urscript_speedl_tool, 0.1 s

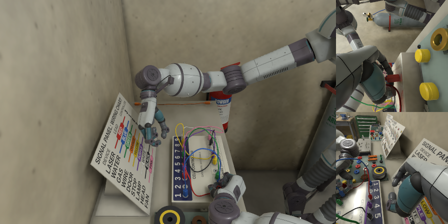R -42 582 661, 41 88 -23, -49 0 -87, 8, tips 24 38 133, 26 79 135, 9 54 93. L 162 703 565, -33 55 77, -85 19 -50, 0, tips 21 -44 133, 28 -72 137, 9 -56 79. Base. Camera 761, -2 56 83, 100 3 0

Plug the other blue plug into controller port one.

speedl(in_tool([0.000, 0.000, 0.000, 0.00, 0.00, 0.00]), a=5) # right
rq_move(237) # right
set_thumb([0.000, 0.000, 0.000]) # right
set_index([0.000, 0.000, 0.000]) # right
set_middle([0.000, 0.000, 0.000]) # right
speedl(in_tool([0.012, -0.006, 0.008, 0.00, 0.00, 0.00]), a=5) # left
rq_move(255) # left
set_thumb([0.000, 0.000, 0.000]) # left
set_index([0.000, 0.000, 0.000]) # left
set_middle([0.000, 0.000, 0.000]) # left
set_base([0.000, 0.000, 0.00])
